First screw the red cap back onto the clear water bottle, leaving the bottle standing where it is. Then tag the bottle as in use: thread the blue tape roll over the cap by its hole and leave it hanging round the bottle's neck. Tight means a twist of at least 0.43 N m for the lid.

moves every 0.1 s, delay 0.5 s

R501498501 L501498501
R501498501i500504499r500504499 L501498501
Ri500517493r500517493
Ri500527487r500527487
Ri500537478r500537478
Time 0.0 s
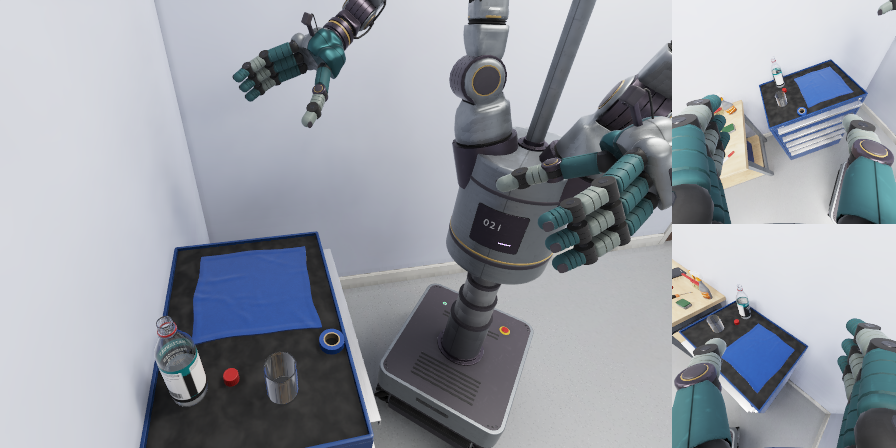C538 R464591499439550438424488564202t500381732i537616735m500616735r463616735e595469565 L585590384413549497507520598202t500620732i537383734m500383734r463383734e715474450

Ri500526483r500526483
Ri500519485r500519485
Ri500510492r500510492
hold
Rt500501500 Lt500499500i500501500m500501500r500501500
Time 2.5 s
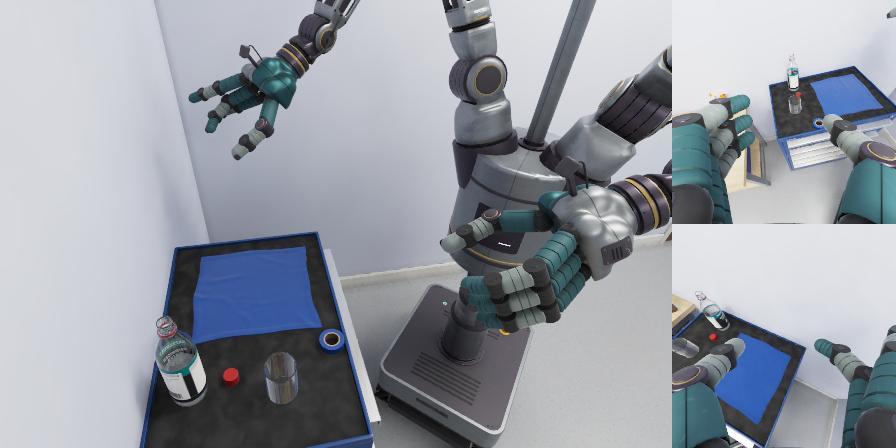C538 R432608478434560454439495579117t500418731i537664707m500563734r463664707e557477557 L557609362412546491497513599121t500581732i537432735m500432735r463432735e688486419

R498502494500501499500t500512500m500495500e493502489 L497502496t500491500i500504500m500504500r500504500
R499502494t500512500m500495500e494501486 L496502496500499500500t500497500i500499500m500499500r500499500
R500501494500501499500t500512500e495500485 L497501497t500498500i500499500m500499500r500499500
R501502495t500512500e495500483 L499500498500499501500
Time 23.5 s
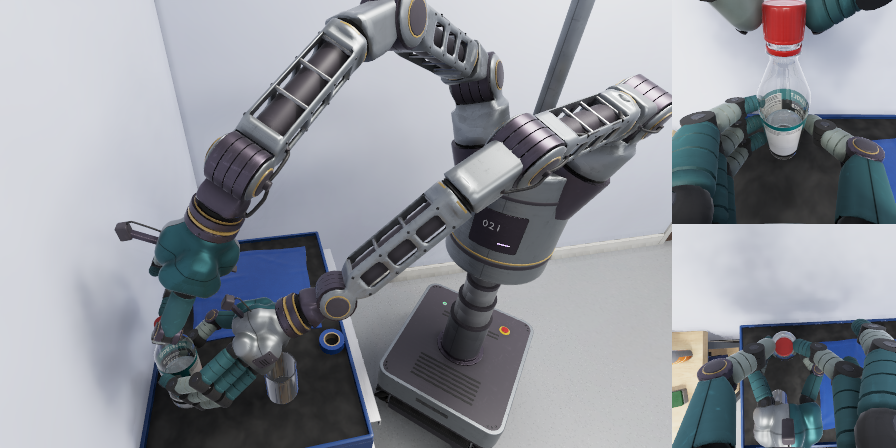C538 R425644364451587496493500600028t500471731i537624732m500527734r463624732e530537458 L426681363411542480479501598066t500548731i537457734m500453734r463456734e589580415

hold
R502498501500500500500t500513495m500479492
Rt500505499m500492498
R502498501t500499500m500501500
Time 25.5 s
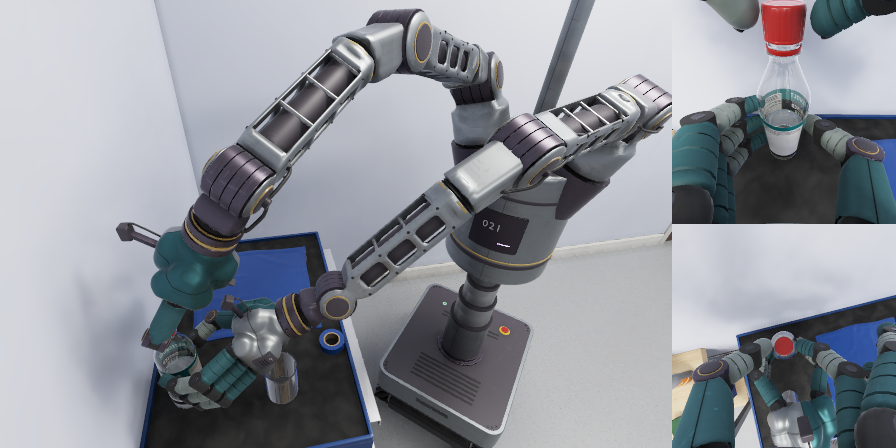C538 R425645363450586499499500600040t500464731i537662709m500533734r463662709e532542454 L426681363411542480479501598066t500548731i537457734m500453734r463456734e589580415

R502499503496484498500
R501498503496484498500i500502498r500502498
R500498503495484497500
R500497503495484497500
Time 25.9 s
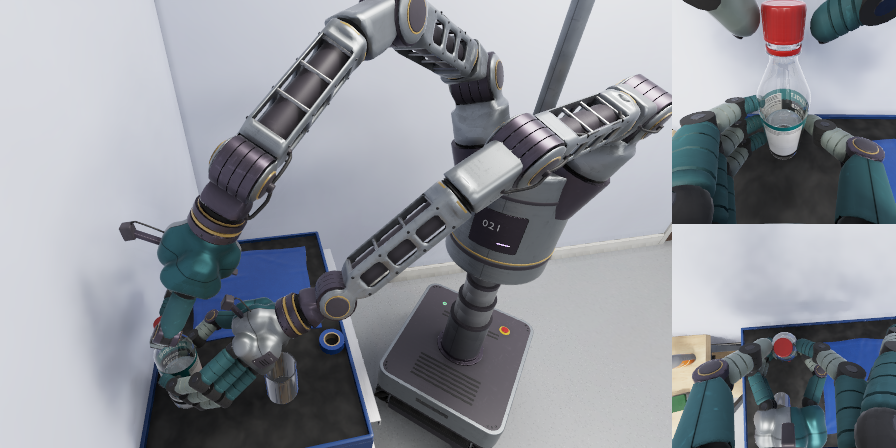C538 R425646364451586485480505598040t500464731i537664707m500533734r463664707e528531464 L426681363411542480479501598066t500548731i537457734m500453734r463456734e589580415

R500497503497489497500
R502497501
hold
R503499499 L503498501
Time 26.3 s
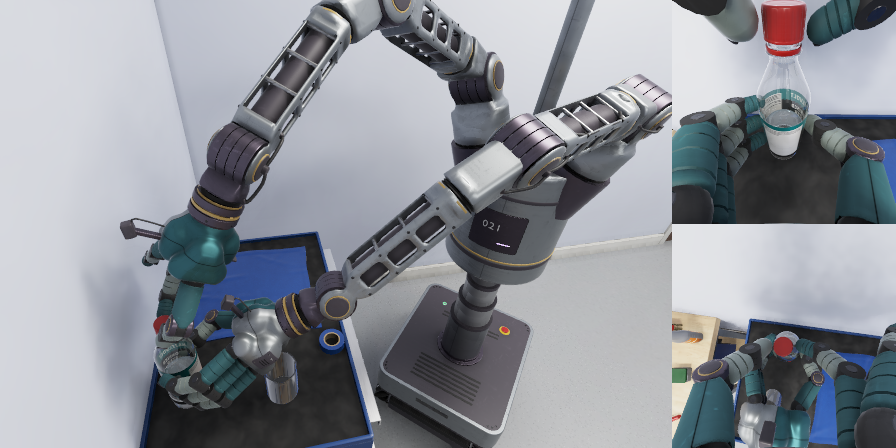C538 R425646364457586471459510591040t500464731i537662709m500533734r463662709e521527475 L426681363411542480479501598066t500548731i537457734m500453734r463456734e589580415

hold
R501498502 L502498502
hold
hold
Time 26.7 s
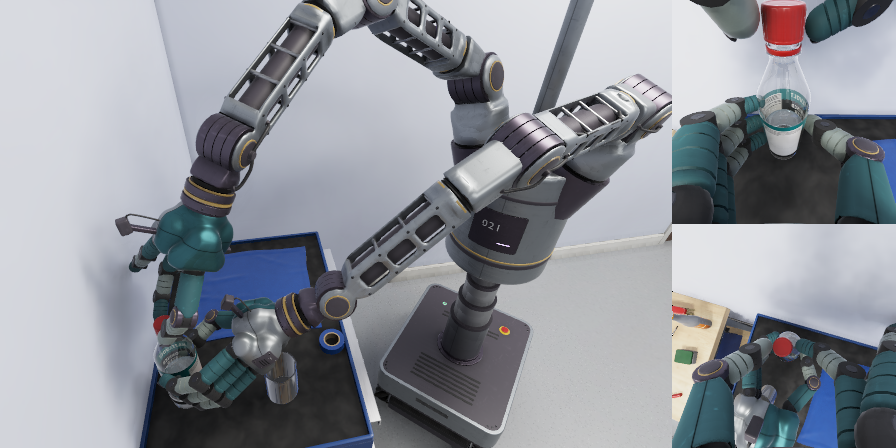C538 R425646364463586465450513586040t500464731i537662709m500533734r463662709e516527481 L426681363411542480479501598066t500548731i537457734m500453734r463456734e590580415

R503498500
hold
hold
hold
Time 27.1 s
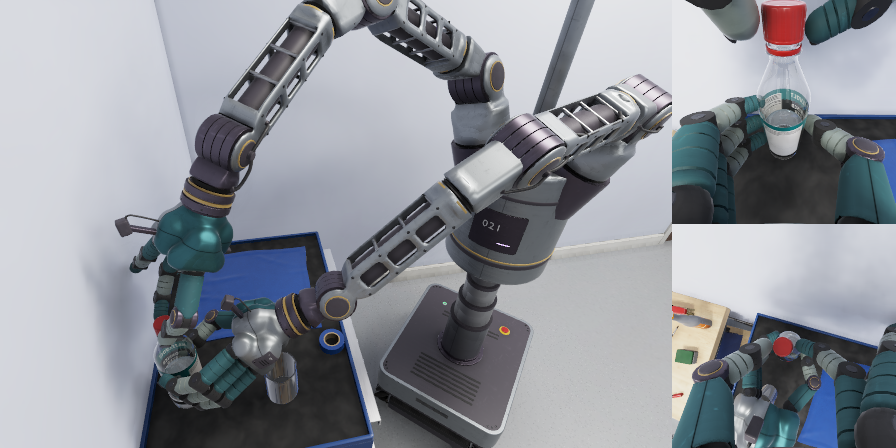C538 R425646365463586465451513586040t500464731i537662709m500533734r463662709e516527481 L426681363411542480479501598066t500548731i537457734m500453734r463456734e589580415

R503497500t500504500i500502498m500495500r500502498
R503497500499500500500
hold
R502498500500501501500t500504500m500501500
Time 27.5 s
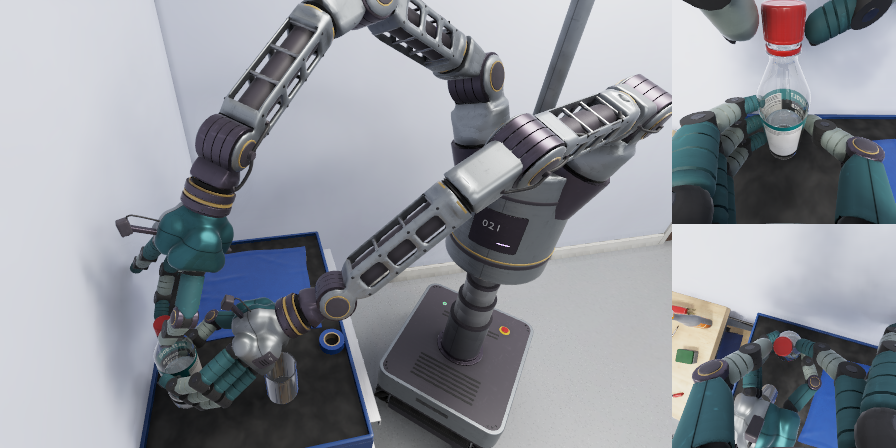C538 R425646365463586465451514586040t500464731i537662709m500533734r463662709e516527481 L426681363411542480479501598066t500548731i537457734m500453734r463456734e590580415

R503498499500508501500t500502499m500495498
R504497498500516500500t500509497i500499501m500483494r500499501e518504471 L503498502
R504497497500520500500t500516494i500494505m500471489r500494505
R504497497501521501500t500519493i500490508m500469488r500490508
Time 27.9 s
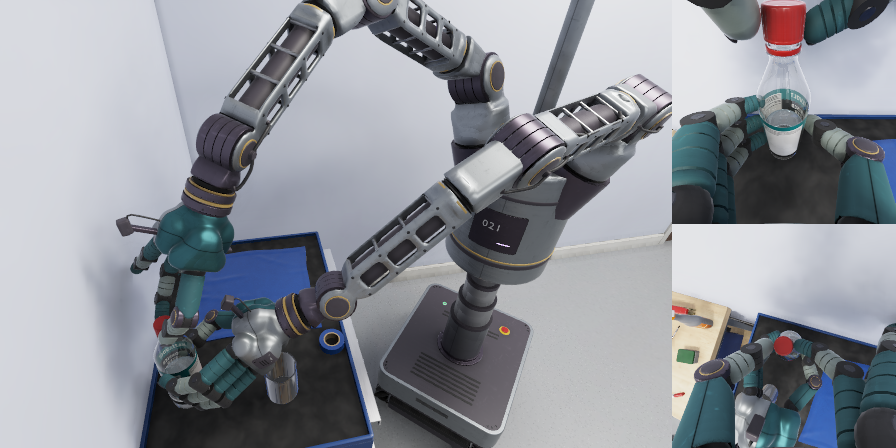C538 R425646365463586464451514586034t500468731i537661710m500529735r463661710e516527482 L426681363411542480479501598066t500548731i537457734m500453734r463456734e590580415

R504496498501521501500t500519493i500488509r500488509
R504496497501521501500i500490508r500490508
R503496497501521502500i500489507r500489507
R503497497500520502500i500491506r500491506 L502498503
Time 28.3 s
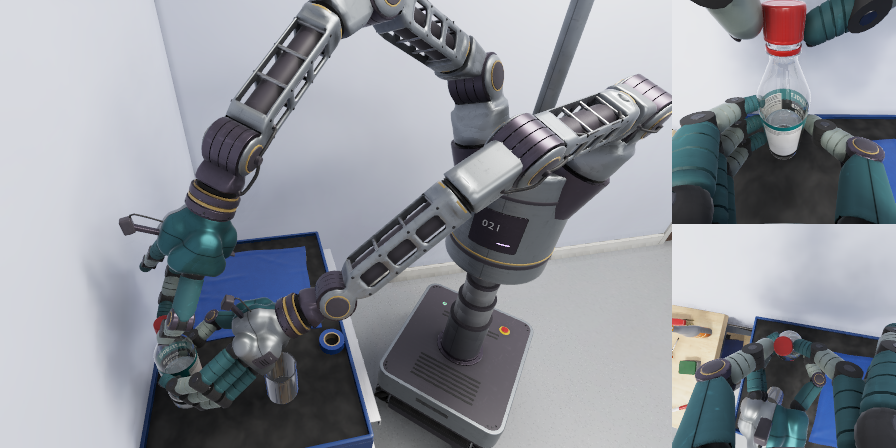C538 R425646364458586471466515593030t500469731i537659712m500527734r463659712e522526475 L427681363411542480479501598066t500547731i537456734m500453734r463456734e590580415

R504496497500520502500
R503496497500520501500t500519493i500493504r500493504
R503496497501520501500i500495502r500496502e504544473
R502497498500517502500i500496502r500496502 Lt500482496i500509498
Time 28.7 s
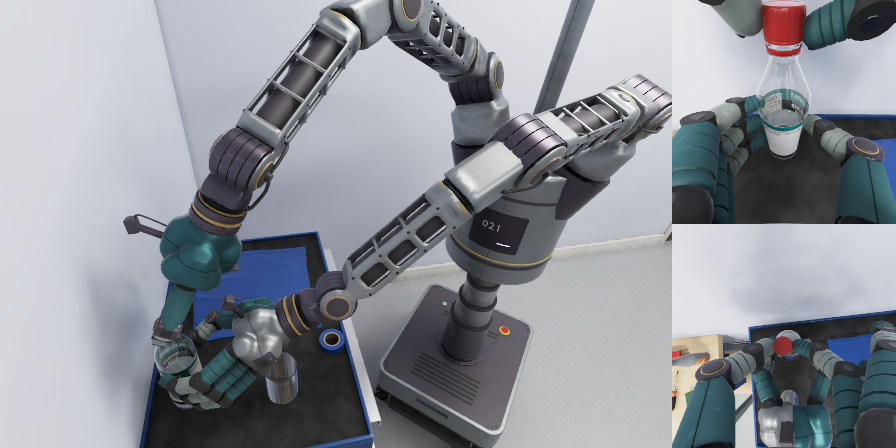C538 R426647364451586487498514599029t500469731i537643724m500526733r463642724e529530463 L427681363411542480479501598066t500547731i537456734m500453734r463456734e590580415

R502497499500511502500i500496502r500496502
Ri500494503r500496502 L502498503
hold
Rr500497501
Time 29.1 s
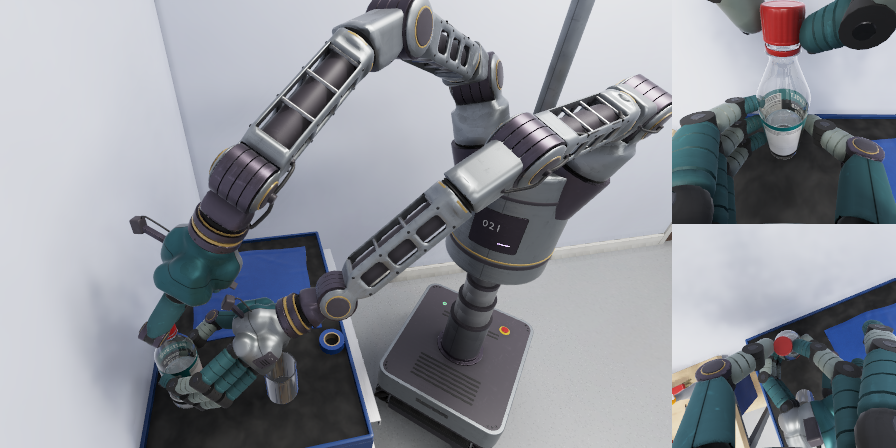C538 R426647364450586499522513597029t500469731i537635728m500526734r463636728e532541454 L427681363411542480479501598066t500547731i537456734m500453734r463456734e589580415

Ri500497501r500497501
Ri500497501r500497501
R502496500i500497501r500496502
R503495500
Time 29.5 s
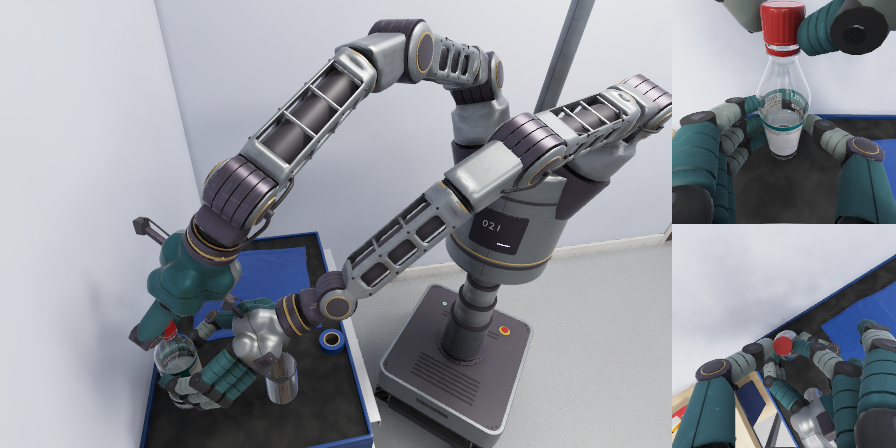C538 R426647363449586505531513594029t500470731i537630730m500526734r463632729e533546450 L427681363411542480479501598066t500547731i537456734m500453734r463456734e589580415

Ri500498501r500496501
R503495500
hold
hold
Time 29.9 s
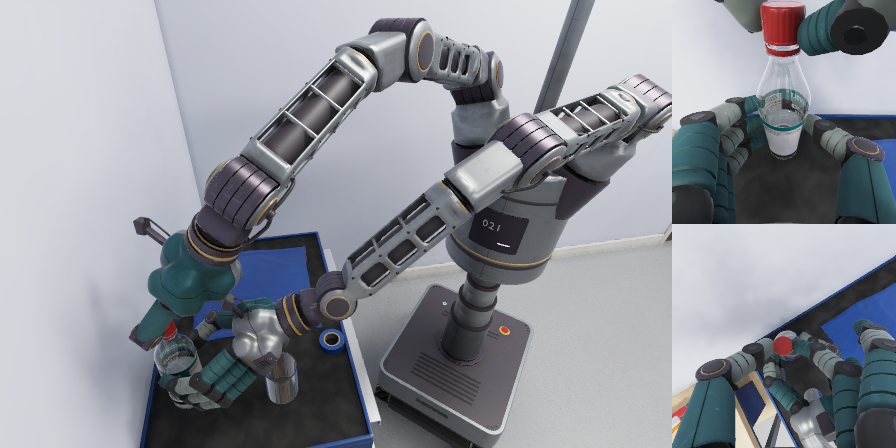C538 R426647363449586505531513594029t500470731i537626732m500527734r463628731e533546450 L427681363411542480479501598066t500547731i537456734m500453734r463456734e589580415

Rt500510497m500485495
Rt500499500m500499500
Rm500501500
Rt500498500m500501500
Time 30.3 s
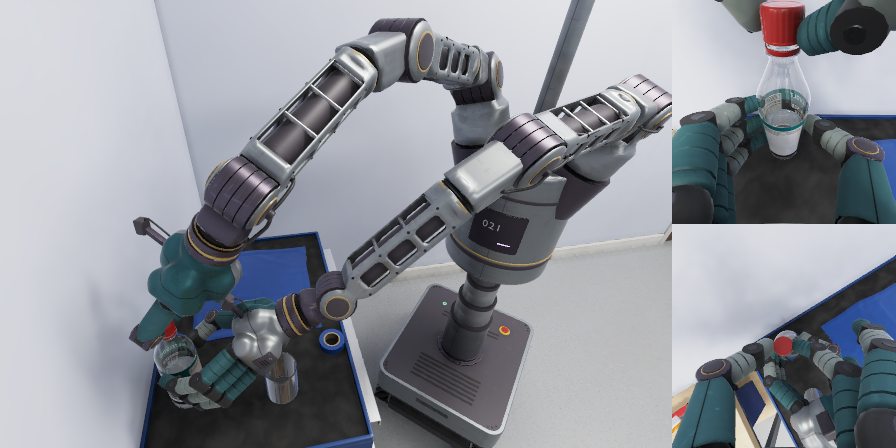C538 R426646363449586505531513594029t500470731i537624733m500527734r463624732e533546450 L426680363411542480479500598066t500547731i537456734m500453734r463456734e589580415

Rt500498500m500500499
Rt500498500m500500499
Rt500499500m500500499
hold
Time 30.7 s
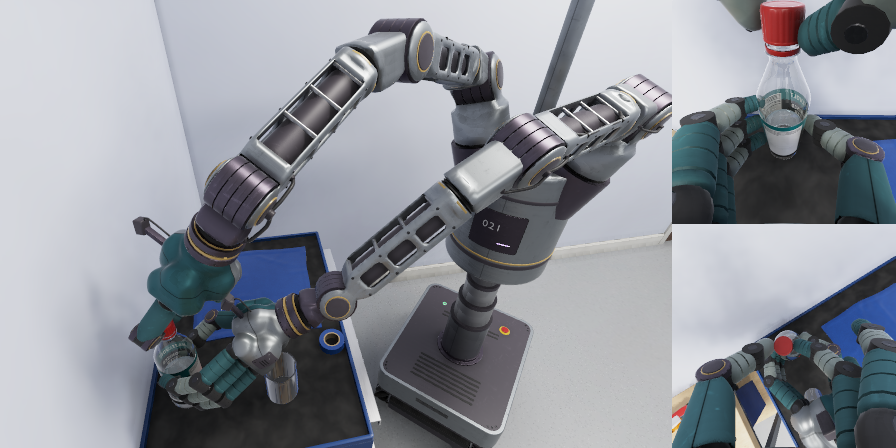C538 R426646363449586505531514594033t500468731i537624733m500529735r463624732e533546450 L426680363411542481479500598066t500547731i537456734m500453734r463456734e589580415

hold
Rm500499499
R502498501500496500500
R502498502499490500500
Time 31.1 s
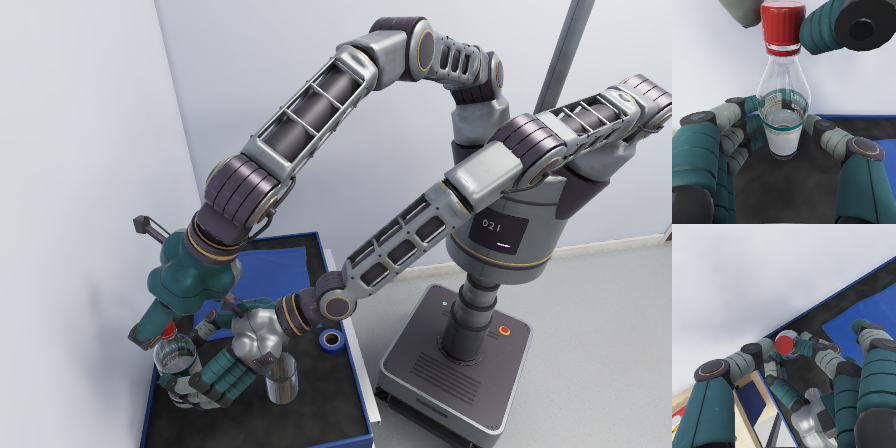C538 R426646363449586504531514594036t500466731i537624733m500531734r463624732e533545450 L426681363411542480479501598066t500547731i537456734m500453734r463456734e589580415

R501497504499485500500 L503498502
R501497505499483500500
R502497504500483500500
R502497503500483499500m500498500
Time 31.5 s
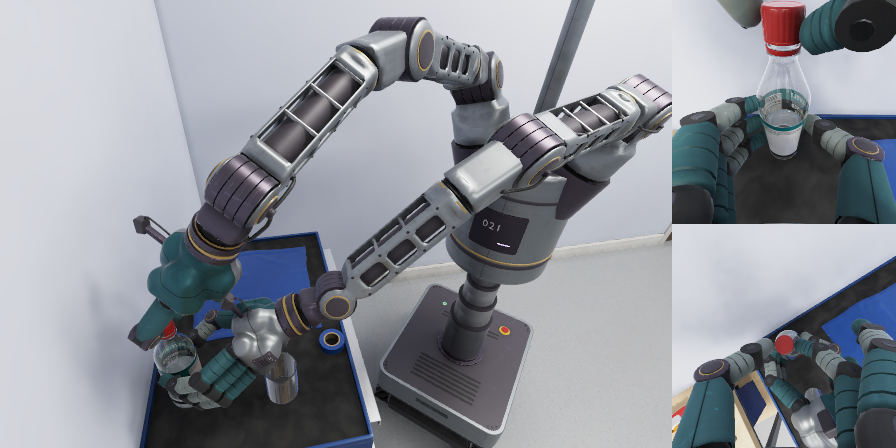C538 R426646363449586504529514595036t500467731i537624733m500531734r463624732e533545451 L426681363411542480479501598066t500547731i537456734m500453734r463456734e589580415

R502497502500483499500m500499501
R501497503499483499500
R501498503499483499500m500499500
R501498503499483499500
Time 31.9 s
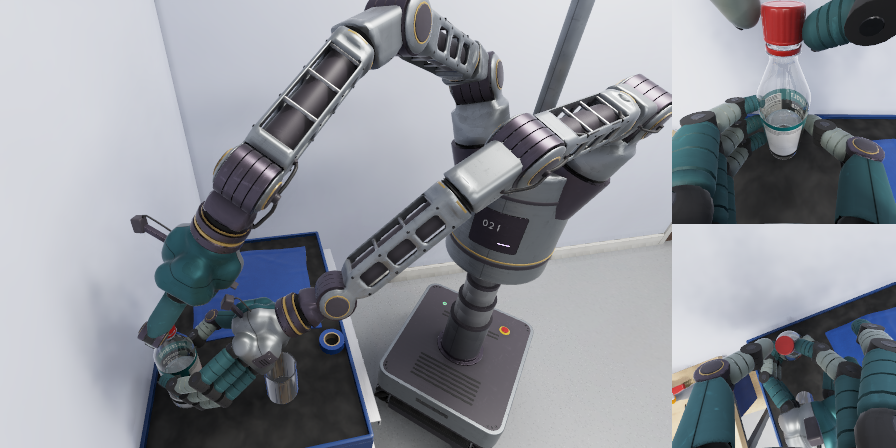C538 R426646364448585490504514599036t500467731i537624733m500531733r463624732e531533459 L426681363411542480479501598066t500548731i537457734m500453734r463456734e589580415

R500498503500483499500e481504520
R500497503500483498500
R501498502500483498500
R500498502499483499500
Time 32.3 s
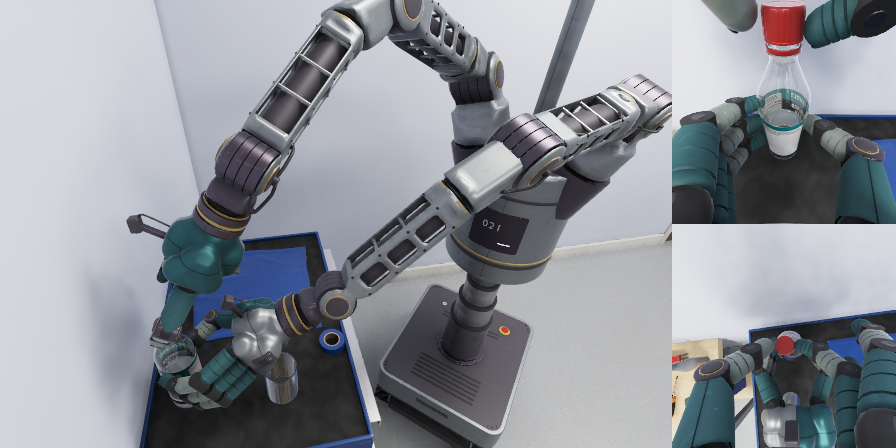C538 R426646364452585478480514597036t500467731i537624733m500531734r463624732e526527468 L426681363411542480479501598066t500548731i537456734m500453734r463456734e589580415

R500498502499487499500
R501498501499493499500
L503498501
hold
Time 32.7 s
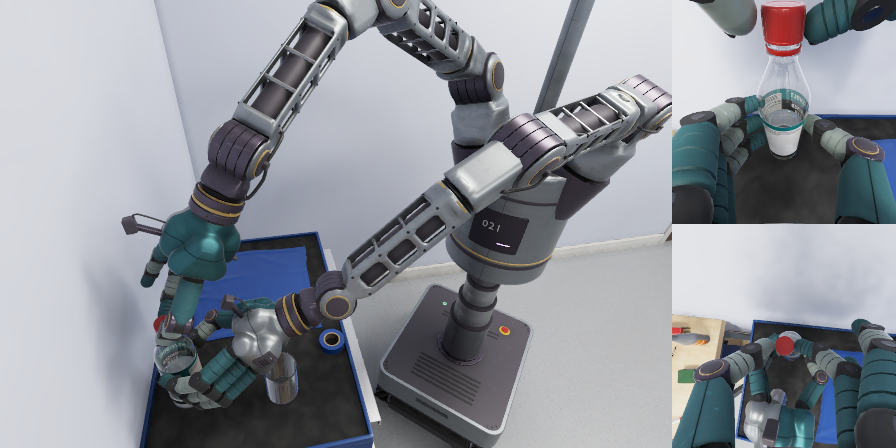C538 R426646364459586468458513590036t500467731i537624733m500531734r463624732e520526478 L426681363411542480479501598066t500548731i537456734m500453734r463456734e589580415

hold
hold
R502498501
R502499501
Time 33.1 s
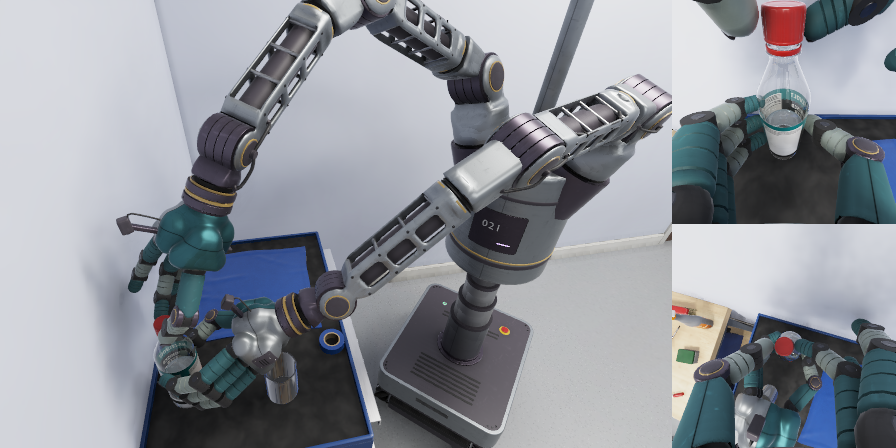C538 R425646364463585464450514585036t500467731i537624733m500531734r463624732e515527483 L426680363411542480479501598066t500548731i537456734m500453734r463456734e590580415

Rm500499499
hold
L502498502
R502498500m500499500
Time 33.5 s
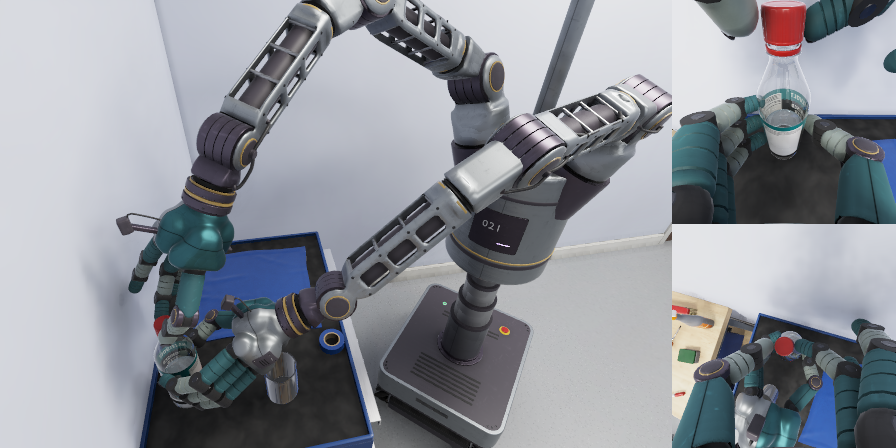C538 R425646364463586464450514585036t500467731i537624733m500531734r463624732e515527483 L426681363411542480479501598066t500548731i537457734m500453734r463456734e590580415

hold
Rt500504501i500540474m500502501r500540474
R502498500m500503501
R502499500501501500500r500531479
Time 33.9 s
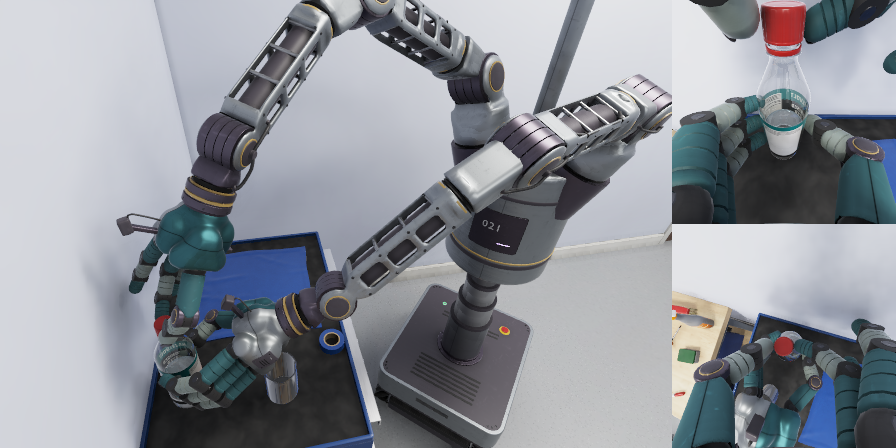C538 R425646364463586464450514585036t500467731i537624733m500530733r463624732e515527483 L426680363411542480479500598066t500548731i537457734m500453734r463456734e590580415

Rt500503499m500496499
R502498500500504500500t500510496i500495504m500483495r500496504 L503498501
R502498500500512500500t500518493i500490508m500471490r500490508
R504497499500518500500t500520492i500490508m500470488r500490508
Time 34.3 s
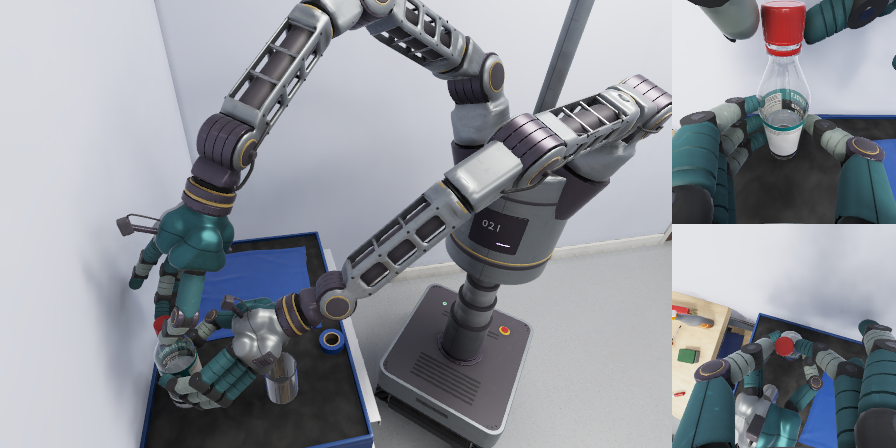C538 R425646364463586464450514586035t500469732i537659711m500532734r463659710e515528483 L426681363411542480479501598066t500548731i537457734m500453734r463456734e589580415

R505497497500520501500i500490508m500470489r500490508e522506464
R504497498500518501500i500490507r500490507
R503497499500513502500i500489507r500489507
R502497500501509501500i500489507r500489507
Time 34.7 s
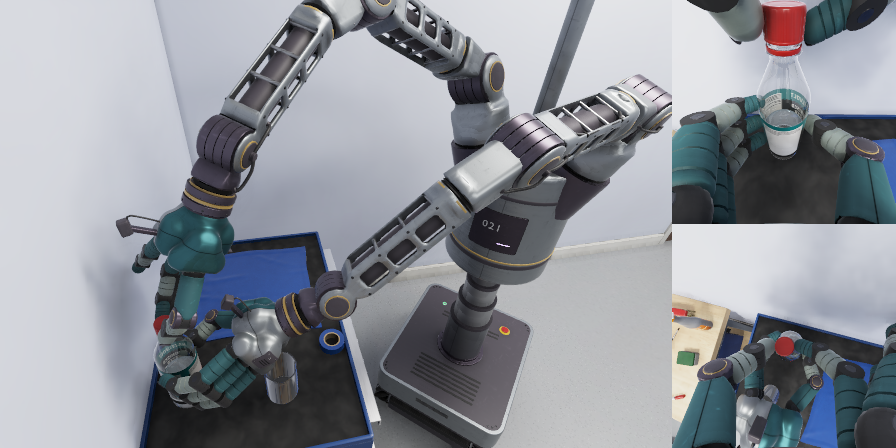C538 R425647364461586467457514589030t500471731i537658712m500529734r463659711e517528480 L426681363411542480479501598066t500548731i537457734m500453734r463456734e590580415

R502497500500507501500i500489506m500471489r500489507 L502498503
R502497500500507501500i500489506r500489506
R503497499500507501500i500489506r500489506
R503497499500510501500i500489505r500490505 L502498502
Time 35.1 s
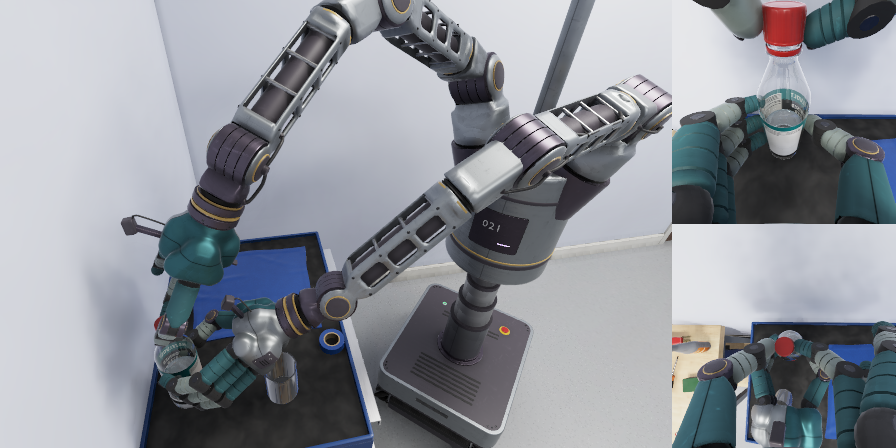C538 R426647364455586477479515597029t500471731i537645721m500529733r463646721e524528470 L427681363411542481479501598066t500548731i537457733m500453734r463456734e589580415

R503497498500515500500r500492504
R503497498500519500500
R503497497500520501500
R503497497500519502500 L502498502
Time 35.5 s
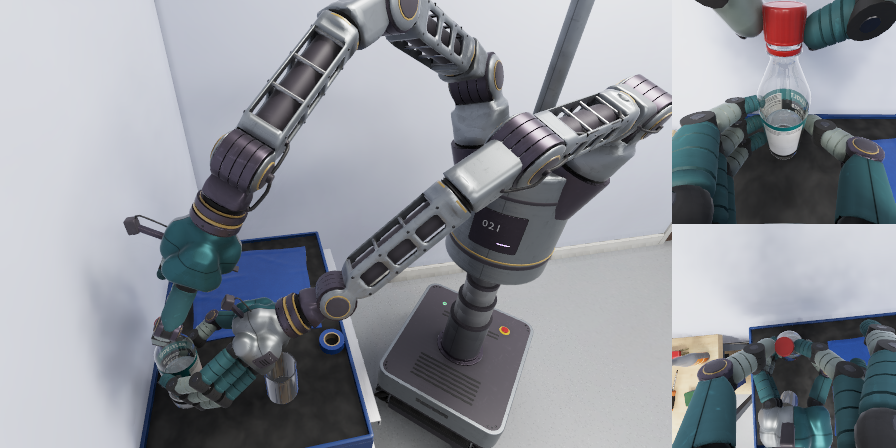C538 R426647364452586482488514598029t500472731i537632729m500529734r463632728e527529466 L427680363411542480479501598066t500548731i537457734m500453734r463456734e589580415

R503497498500518501500
R503497499500514501500
hold
R502497501500502502500
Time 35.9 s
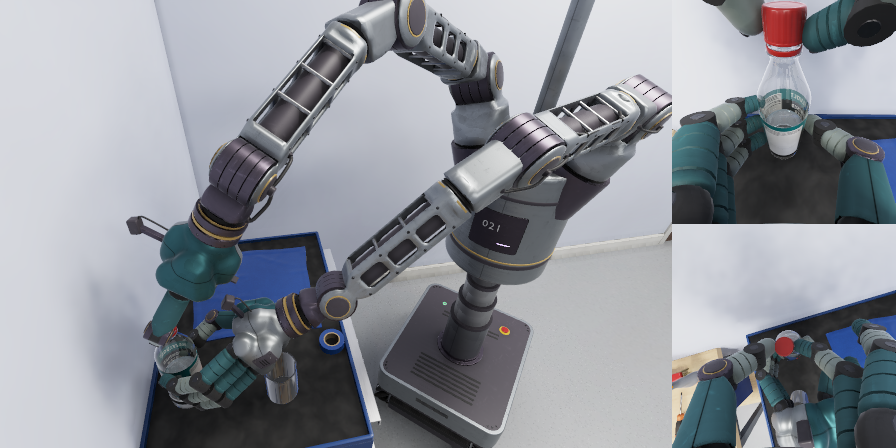C538 R426647363450586494512514598029t500472731i537624732m500529734r463625732e530537458 L427680363411542480479501598066t500548731i537457733m500453734r463456734e589580415

hold
L502498503
R502497501
hold
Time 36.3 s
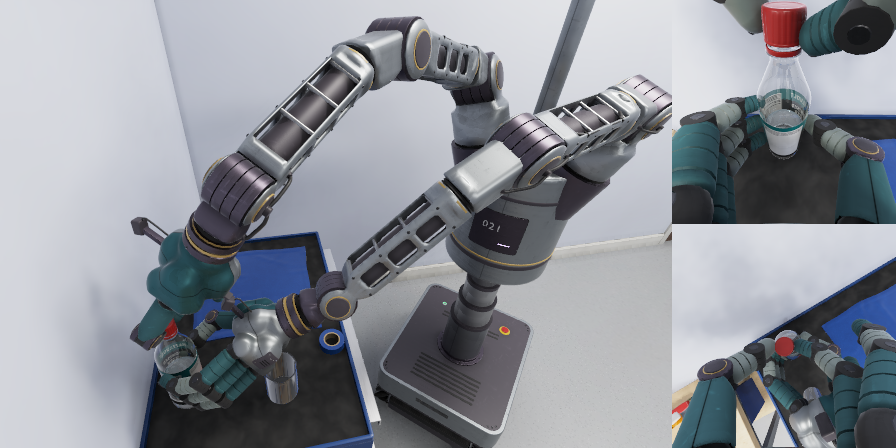C538 R426647363450586504531513594029t500472731i537624732m500529734r463625732e532547451 L427680363411542480479501598066t500548731i537457733m500453734r463456734e589580415

R502496501
hold
hold
Rt500510497m500485495
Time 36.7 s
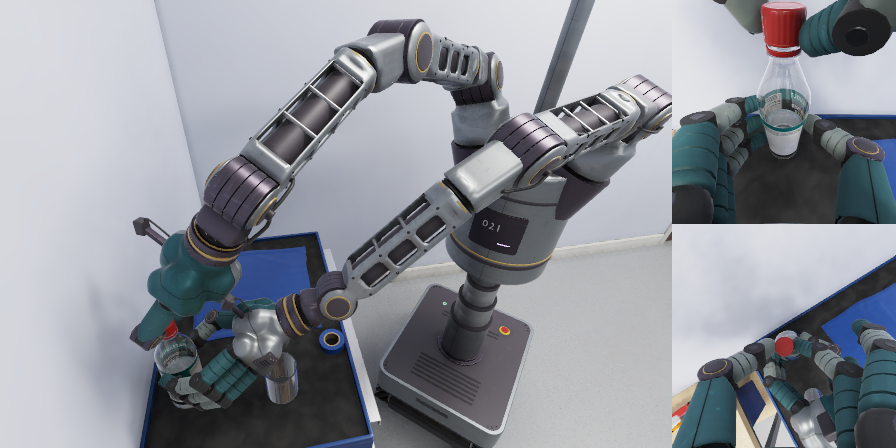C538 R426647363449586504531513594029t500472731i537624732m500529734r463625732e533547450 L427680363411542480479501598066t500548731i537457733m500453734r463456734e589580415

Rt500499500m500499500
Rm500501500
Rt500498500m500501500
Rm500501499
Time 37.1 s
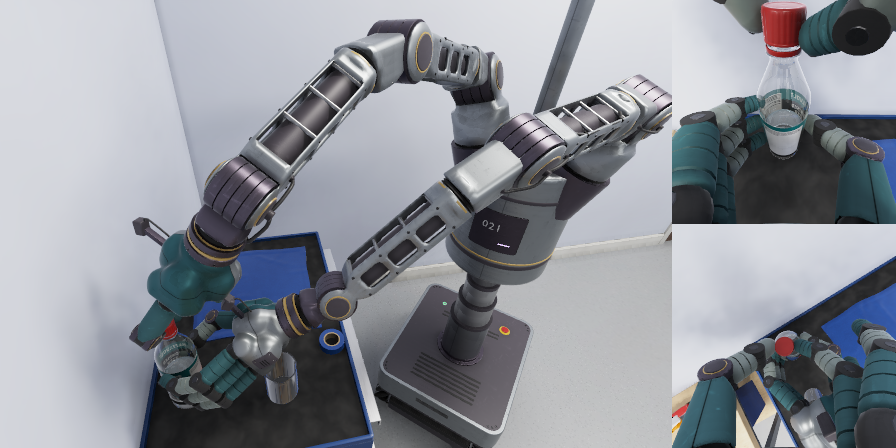C538 R426647363449586505531513594029t500472731i537624732m500529734r463625732e533547450 L427680363411542480479501598066t500548731i537457733m500453734r463456734e589580415

Rt500498499m500502499
hold
Rm500501500
Rt500497501i500517492m500500501r500516492
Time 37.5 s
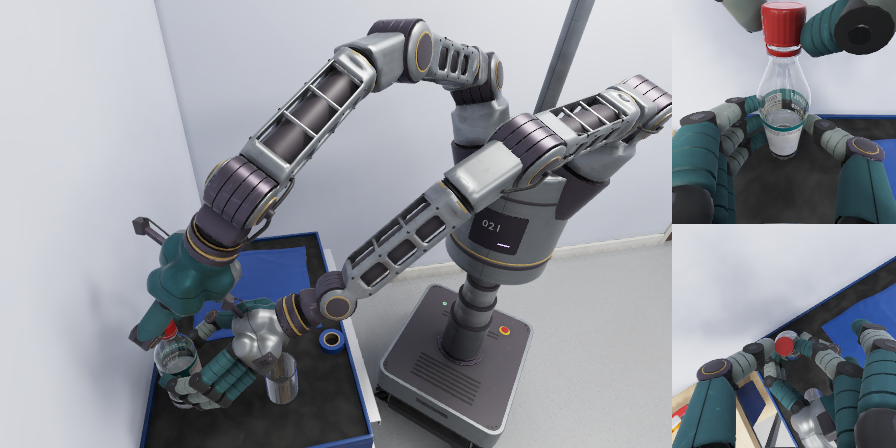C538 R426646363449586504531514594034t500469732i537624732m500531734r463625732e533546451 L427680363411542480479501598066t500548731i537457733m500453734r463456734e589580415

Rt500497501i500527485r500525486
R502497502500496500500t500497501i500526485r500525485
R502497503499490500500i500521485r500521485
R501497504499485500500i500514489r500515488e494479515
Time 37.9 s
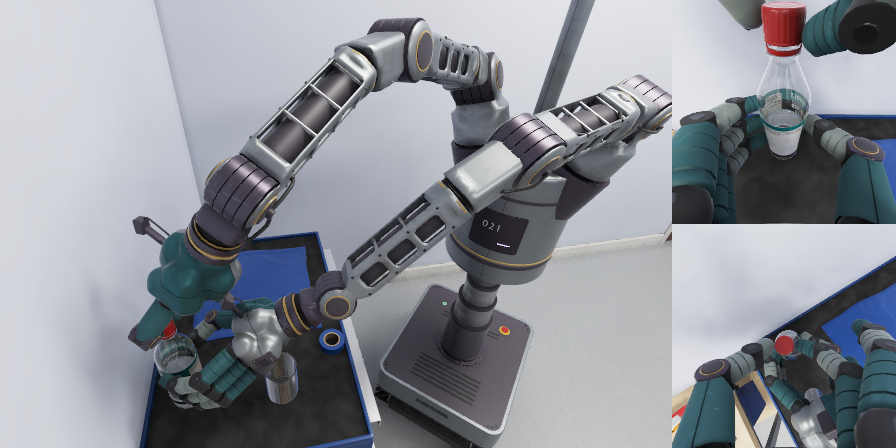C538 R426646363449586504531514594037t500468731i537624732m500533734r463625732e533546451 L426681363411542480479501598066t500548731i537457734m500453734r463456734e589580415

R502498504499483499500i500510492r500511491
R503497503499483499500t500499500 L502498502
R502497503499483499500i500502498m500501500
R502497503499483499500r500501499
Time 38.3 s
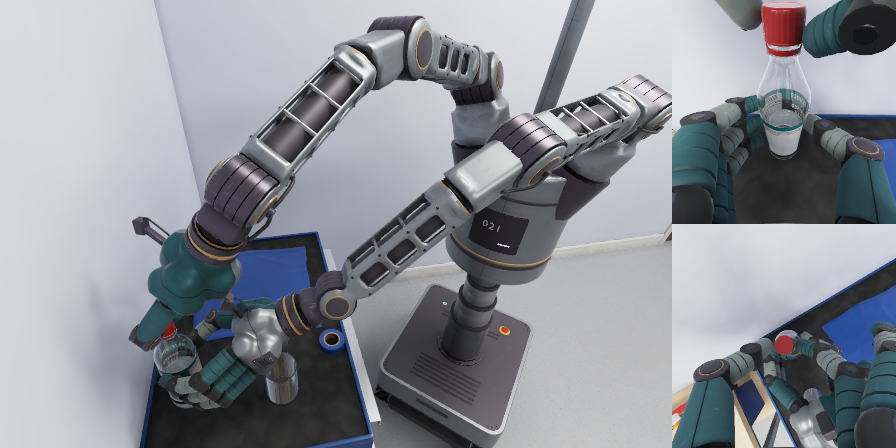C538 R425646363448586500523514596040t500465732i537656713m500533734r463655714e532542453 L426681363411542481479501598066t500548731i537457734m500453734r463456734e589580415

R501497503500483499500i500501499
R501498503500483499500
R501498503499483499500
R501498503499483499500 L503498502
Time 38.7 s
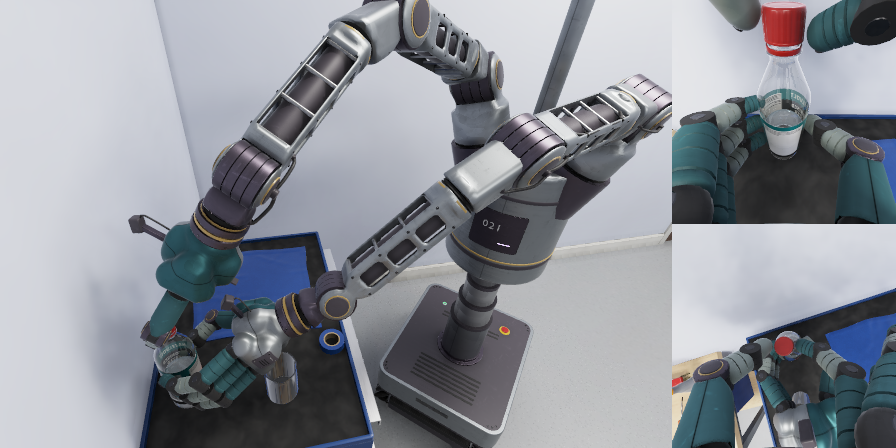C538 R426646364449585489502514599040t500464732i537663708m500533734r463663707e530532461 L426681363411542480479501598066t500548731i537457734m500453734r463456734e589580415

R500497503499484499500
R501498502499483498500
R500498502500483498500
R500498502499487499500
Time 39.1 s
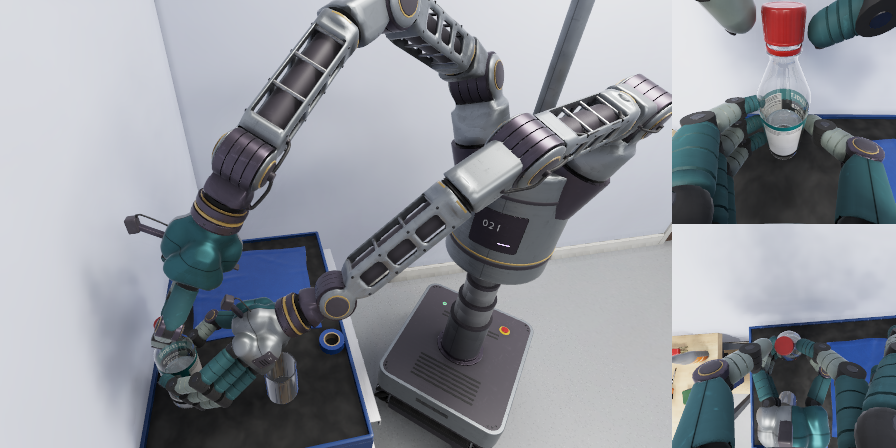C538 R425646364454585476475514596041t500464732i537664706m500534735r463664707e524527471 L426681363411542480479501598066t500548731i537457734m500453734r463456734e589580415

R501497501499493499500e490510506
R503498501
hold
hold
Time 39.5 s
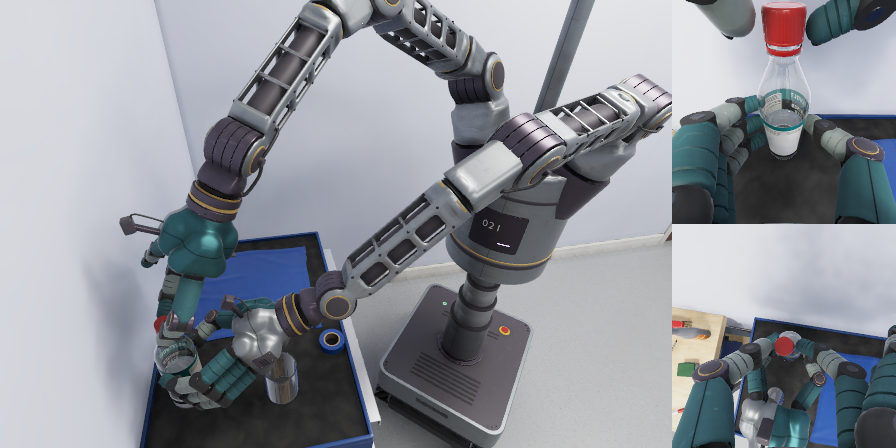C538 R425646364461586466453513587041t500464732i537664706m500534735r463664707e517527480 L427681363411542480479501598066t500548731i537457734m500453734r463456734e589580415

hold
R501498501
Rt500505500m500495500
R502499500500500501500
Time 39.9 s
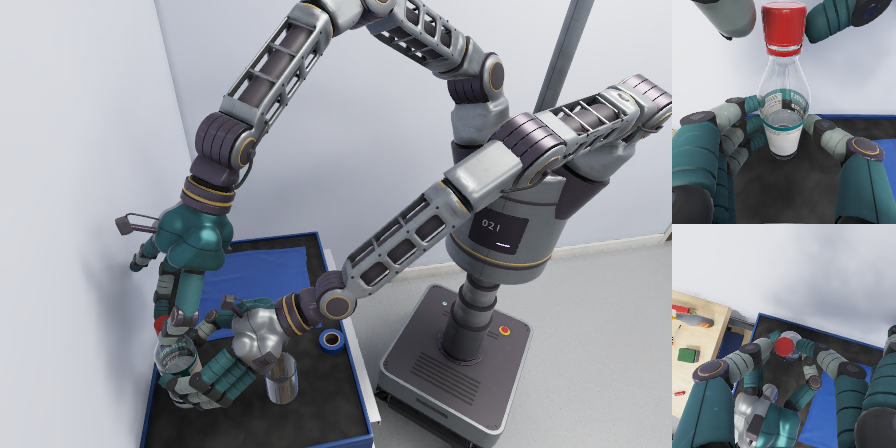C538 R425646364463586464450514586041t500464732i537664706m500534735r463664707e515527483 L427681363411542480479501598066t500548731i537457734m500453734r463456734e589580415

R502500500m500495500
Rt500505500m500495500
R502498500500505500500t500503499i500499501m500494498r500499501
R503498499500512500500t500511496i500493506m500483494r500492507
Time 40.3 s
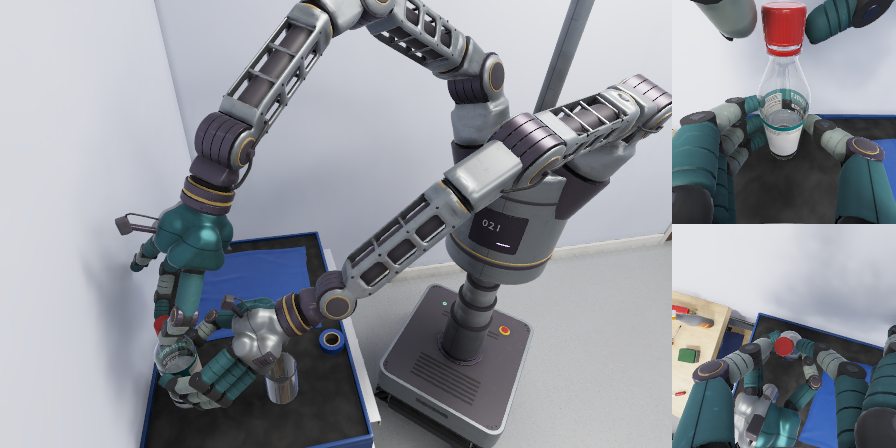C538 R425646365463586464450515586037t500466732i537664706m500531735r463664707e515527483 L427681363411542480479501598066t500548731i537457734m500453734r463456734e589580415

R505498498500518500500t500518493i500490508m500472489r500490508
R505498497501521501500t500520492i500490508m500470487r500490508
R504497498501518501500t500520493i500490508m500469488r500490508
R503497498501513501500i500490507r500490507
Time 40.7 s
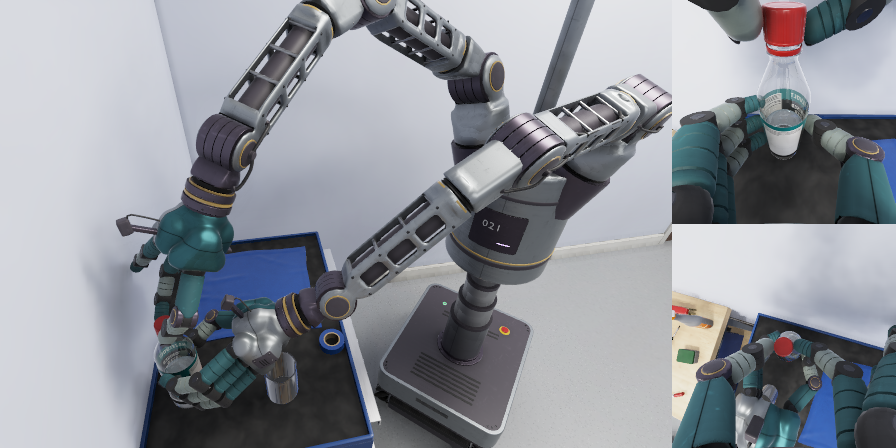C538 R425646365462586465452514587032t500469732i537664707m500529735r463664707e516527482 L427681363411542480479501598066t500548731i537457734m500453734r463456734e589580415

R502497500500509501500i500489507r500489507
R502497500500507501500i500489507r500489507 L501498503
R503497500500507501500i500489507r500489506 L502498502
R503497499500507501500i500489506r500489506
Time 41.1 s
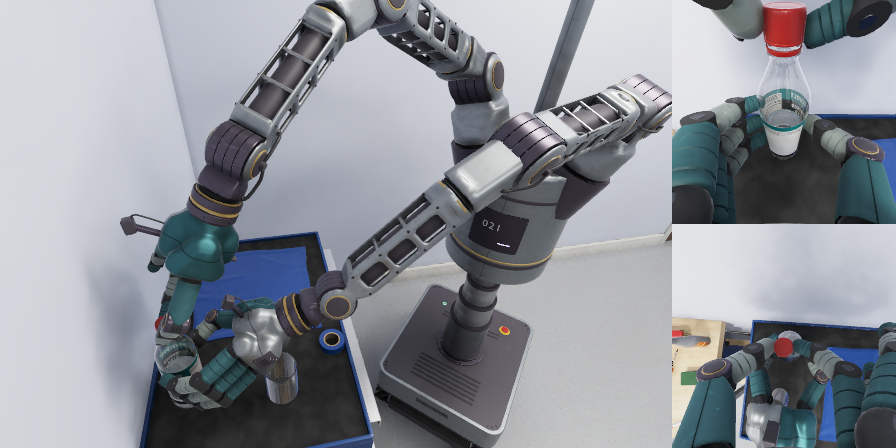C538 R426647364455586476475514596028t500470731i537653716m500527734r463652716e523527472 L427680363411542480479501598066t500548731i537457733m500453734r463456734e589580415

R503497498500510501500i500490505r500489506
R503497498499515501500i500492504m500469487r500490505
R503497498499519501500i500492503
R503497497500520501500
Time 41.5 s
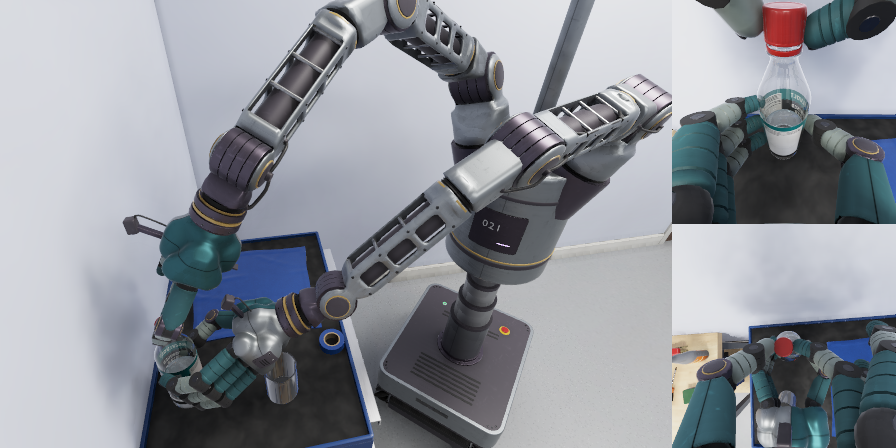C538 R425647364453586481486514598028t500471731i537639725m500527734r463638725e526529467 L427680363411542480479501598066t500548731i537457733m500453734r463456734e589580415

R503497497500520501500e510539468
R502497498500519501500
R503497498500514501500
Lt500483496i500509498r500510497
